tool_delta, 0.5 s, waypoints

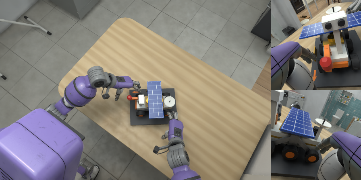R 153 982 179, -15 95 28, 32 -22 92, 96, tips 15 -12 123, 24 106 124, 6 106 125, -10 40 66. L -34 970 331, 9 98 -20, -91 0 -41, 96, tips 15 12 123, 24 -106 124, 6 -107 125, -10 -40 67. Base. Camera 1058, 0 94 34, 100 0 0

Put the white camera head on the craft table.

R503519513500500500500t500500500r500500500 L520508514500500499500t500500500m500500500r500500500 B500500500
